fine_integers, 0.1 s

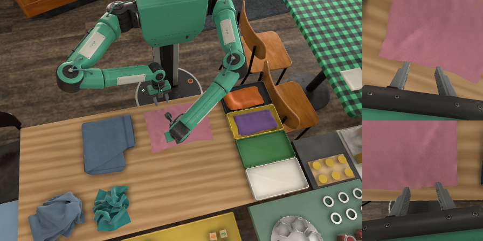R 412 -133 129, 26 4 -97, 12 -99 0, 50. L 617 -109 124, -26 -2 -97, -12 99 1, 50. Base. Camera 1039 -225 1293, -39 13 -91, 25 97 3
41211,-13257,12933,-30883,-1909,-4050,4993,61746,-10942,12420,1679,-28735,135,5000,0,0,0

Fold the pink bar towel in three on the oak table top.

40115,-12710,10701,-31127,-166,-4045,4993,61547,-12464,10153,60,-28778,-100,5000,0,1,2
